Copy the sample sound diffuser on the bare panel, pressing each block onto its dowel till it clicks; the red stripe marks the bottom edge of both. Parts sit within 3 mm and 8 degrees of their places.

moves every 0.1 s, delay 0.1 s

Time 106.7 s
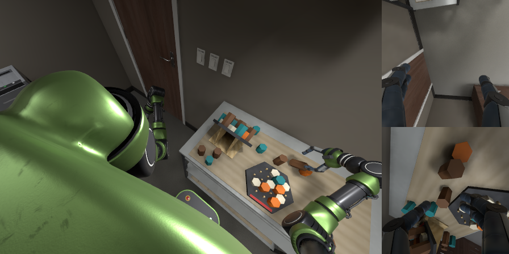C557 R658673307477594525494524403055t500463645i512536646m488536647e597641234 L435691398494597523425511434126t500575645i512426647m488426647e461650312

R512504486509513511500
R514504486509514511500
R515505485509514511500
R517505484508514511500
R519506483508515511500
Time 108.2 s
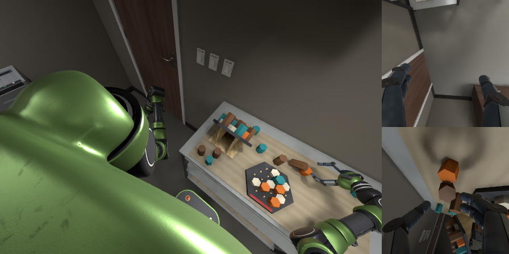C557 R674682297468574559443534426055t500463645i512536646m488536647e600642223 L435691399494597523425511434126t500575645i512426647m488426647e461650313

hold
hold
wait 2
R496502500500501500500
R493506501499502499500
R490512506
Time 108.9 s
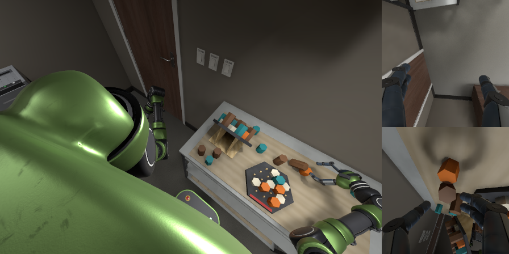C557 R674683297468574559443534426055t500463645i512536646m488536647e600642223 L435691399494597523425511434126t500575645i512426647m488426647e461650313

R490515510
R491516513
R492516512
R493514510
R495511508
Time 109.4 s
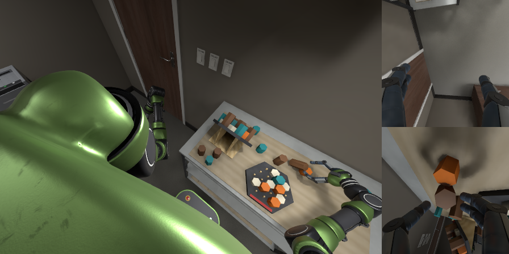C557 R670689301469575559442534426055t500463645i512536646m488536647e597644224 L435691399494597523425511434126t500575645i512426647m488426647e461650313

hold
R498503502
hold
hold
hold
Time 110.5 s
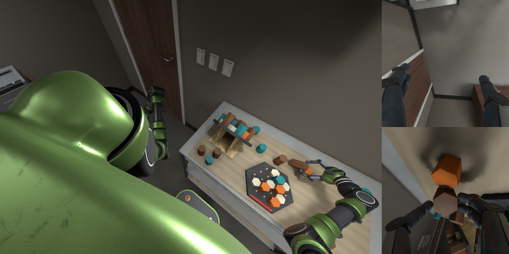C557 R669692304469575559442534426045t500468645i512531647m488531647e596644225 L435691399494597523425511434126t500575645i512426647m488426647e461650313

Rt500499500i500499500m500499500
Rt500510497i500493498m500492498
Rt500521493i500484496m500484496
Rt500529488i500478493m500478493
Rt500527489m500478493
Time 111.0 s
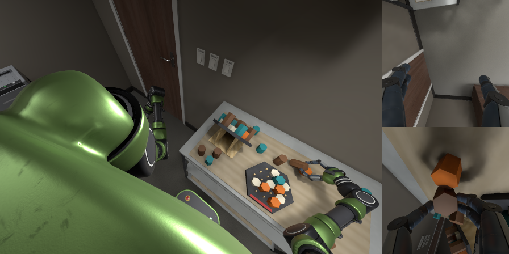C557 R669692304469575559442534426039t500472645i512528646m488528647e596644225 L435691399494597523425511434126t500575645i512426647m488426647e461650313

Rt500527490i500477493m500477493
R499500499m500476492
hold
R499498499
R500491499
R500483499
R500471499
R498463499499499499500
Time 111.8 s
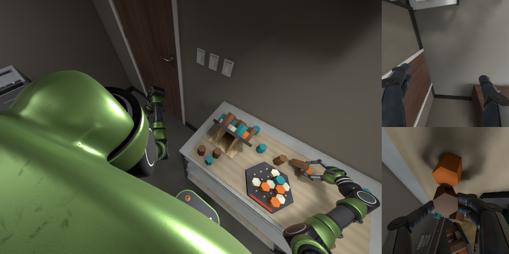C557 R669691304470575559442534426037t500473644i512528646m488528647e596644225 L435691399494597523425511434126t500575645i512426647m488426647e460650313

R496460501497497497500
R493462503494496495500
R490467503491494494500
R487471503490494493500
R484474501489494492500
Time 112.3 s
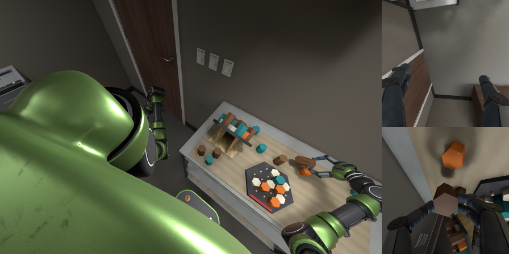C557 R668677304471578555445533423037t500473644i512528646m488528647e595644226 L435691399494597523425511434126t500575645i512426647m488426647e461650313

R481478499489493491500
R479481496489493491500
R477484494488493490500
R476487493488493491500
R474489491488493491500
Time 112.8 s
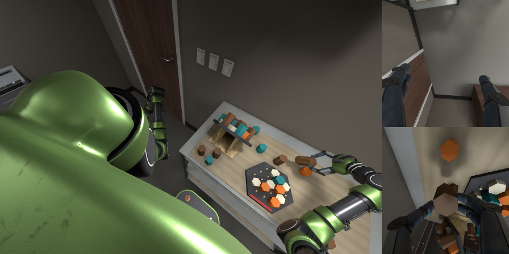C557 R660668304477590538457526413037t500473644i512528646m488528647e592645228 L435691399494597523425511434126t500575645i512426647m488426647e461650313

R473491489488493491500
R471493487488493490500
R470495485488492490500
R469496484488492491500
R469498482488491491500
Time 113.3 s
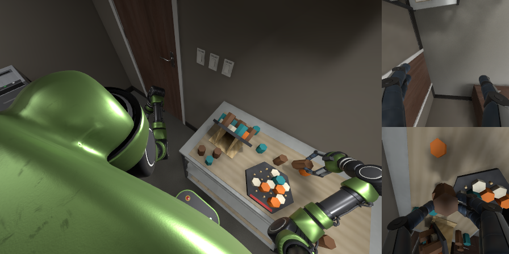C557 R651665300486597522468516407037t500473644i512528646m488528647e585649228 L435691399494597523425511434126t500575645i512426647m488426647e461650312

R469499481489491492500
R472500481490492493500
R476502483492493494500
R483505487494495496500
R489508491496496497500
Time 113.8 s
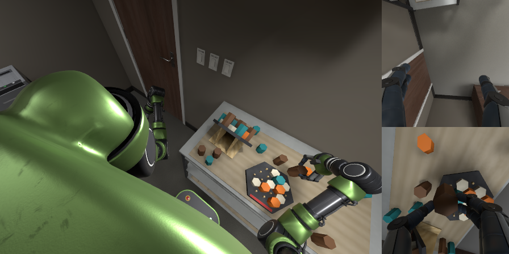C557 R638665292498600504481504402037t500473644i512528646m488528646e577652226 L435691399494597523425511434126t500575645i512426647m488426647e461650313

R494509495
R497509497
R499506498499500500500
Rt500525491i500476492
hold
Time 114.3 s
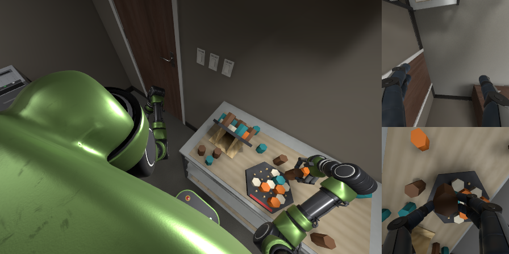C557 R635668290500600501485501401037t500473644i512528646m488528646e573653224 L435691399494597523425511434126t500575645i512426647m488426647e461650313

hold
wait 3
R499500500499498500500
R499503501498497501500
R500508501
R500513500
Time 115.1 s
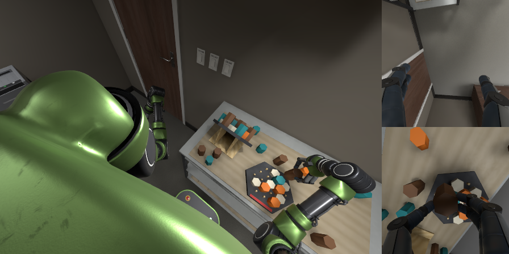C557 R635669290500600499486499401037t500473644i512528646m488528646e573653225 L435691399494597523425511434126t500575645i512426647m488426647e461650313

R500518499
R499521498
R500523498
R501524498
R500524498
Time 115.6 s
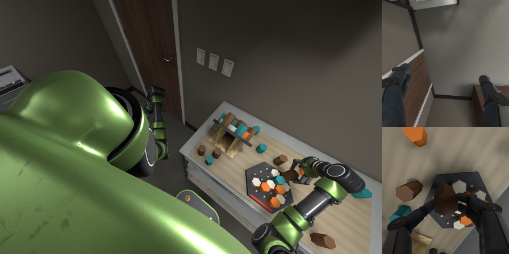C557 R635676291499600498487498401037t500473644i512528646m488528646e572654224 L435691399494597523425511434126t500575645i512426647m488426647e461650313

R499524499500500499500
R499522498
R499520499
R499513499
hold
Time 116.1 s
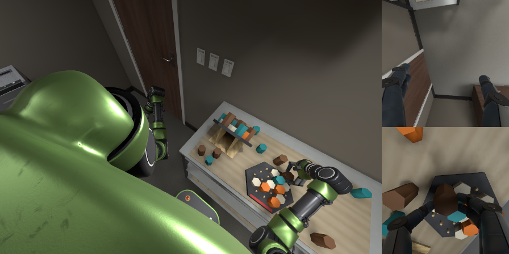C557 R635686290500600498487498401037t500473644i512528646m488528646e569654221 L435691399494597523425511434126t500575645i512426647m488426647e461650313

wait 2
R500501499t500519495i500482495m500481495
R500498499t500507499i500494499m500493499
R500490499t500499500i500501500m500501500
R502482500t500498500i500502500m500502500
R512476502500503500500t500497500i500503500m500503500
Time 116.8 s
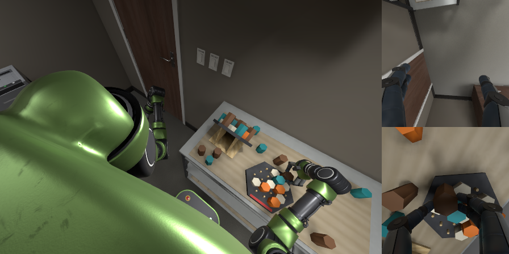C557 R635686290500600498487498401040t500472645i512529647m488529647e569655222 L435691399494597523425511435126t500575645i512426647m488426647e461650313

R525477505501506500500t500496500i500503500m500503500
R539485509501510500500t500494500i500505500m500506500
R550493512501512500500t500495501
R557501513501513500500t500496501
R559508513501514500500i500502500
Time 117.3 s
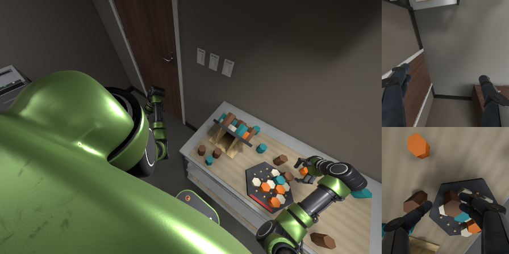C557 R646679293500600499478499402052t500466645i512534646m488535647e578651227 L435691399494597523425511434126t500575645i512426647m488426647e461650313

R558515513501514499500
R555519512501513499500t500499500
R548520511501511498500
R540519509501510499500
R528518506501507499500
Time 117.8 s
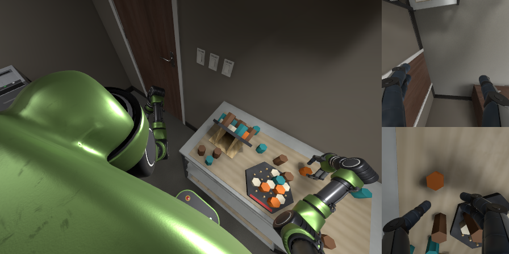C557 R666684298499600499462499407055t500463645i512536646m488536647e592644235 L435691399494597523425511435126t500575645i512426647m488426647e461650312

R517516503
R509513501501502499500
R503510500
R501506499
hold
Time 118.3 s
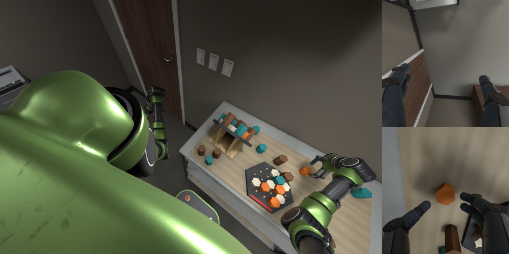C557 R676691301500600500455500411056t500463645i512536646m488536647e596640237 L434691398494597523425511434126t500575645i512426647m488426647e460650312

hold
hold
hold
R500506499
R500513498500499499500
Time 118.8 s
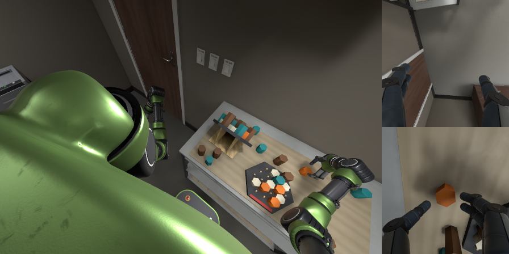C557 R676692301500600500455500411056t500463645i512536646m488536647e596640237 L435691398494597523425511434126t500575645i512426647m488426647e461650312

R500519498
R499521498
R500517499
R499512499
hold
